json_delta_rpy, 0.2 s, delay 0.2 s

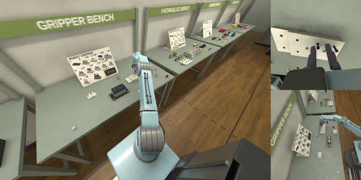R 663 -389 54, 9 4 -99, 38 -93 0, 24. Base. Camera 2 135 665, 54 -42 -73, -62 -78 0

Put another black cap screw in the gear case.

{"arm": {"position": {"x": 0.2, "y": 0.4, "z": 0.4}}}
